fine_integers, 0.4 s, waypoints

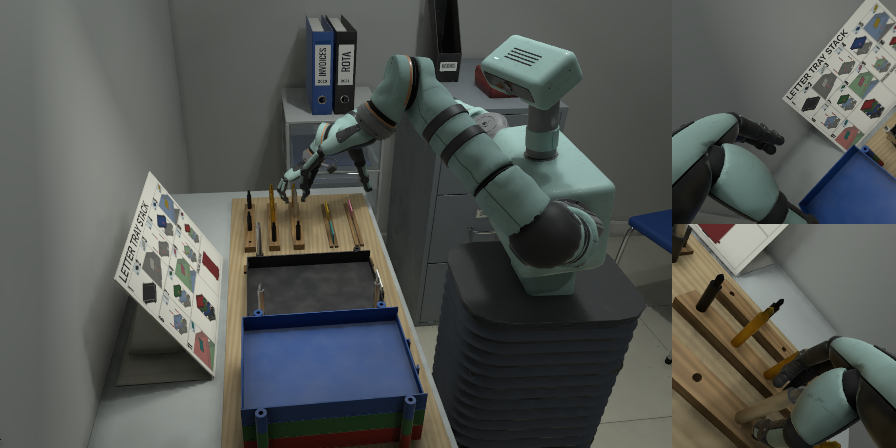R 570 -351 86, 0 0 -100, 100 7 0, 33, tips 12 16 105, 18 62 105, 4 62 105. L 498 251 447, 0 0 -100, -100 0 0, 81, tips 13 10 103, 18 -89 104, 3 -90 105. Base. Camera 564 1072 888, -7 -85 -53, -100 6 3
57021,-35115,8572,21418,22960,24,3308,1249,1645,10466,1817,6212,10529,373,6214,10534,49834,25114,44706,22218,-22204,32,8060,1269,1032,10331,1783,-8904,10426,341,-8953,10525,0,0,0

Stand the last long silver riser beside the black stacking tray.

57010,-34987,8304,21419,22948,25,3295,1261,1624,10468,1814,6183,10529,376,6219,10531,49831,25124,44703,22212,-22199,35,8060,1269,1032,10331,1783,-8904,10426,341,-8953,10525,3,24,1
